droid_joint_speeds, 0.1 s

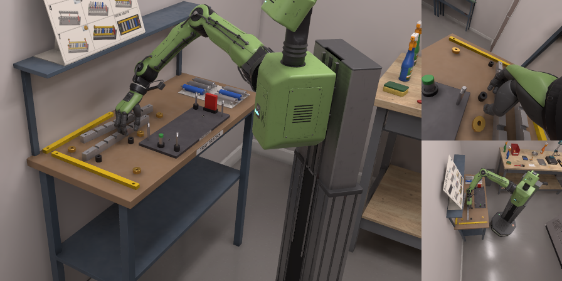R joints -49 109 85 31 87, 446 -455 41, -2 10 -99, 84 54 4, 35, tips 15 22 124, 24 72 126, 6 72 125, -10 40 66. Torso joints 699. Base. Camera 641 1253 964, -25 -84 -49, -97 26 5

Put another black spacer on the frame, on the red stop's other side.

[-0.02, -0.02, 0.30, -0.54, 0.04, 0.64, 0.000, 0.000, 0.000, 0.000, 0.000, 0.000, 0.000, 0.000, 0.000, 0.000, 0.000, 0.000, 0.000, 0.000, 0.000, 0.00]
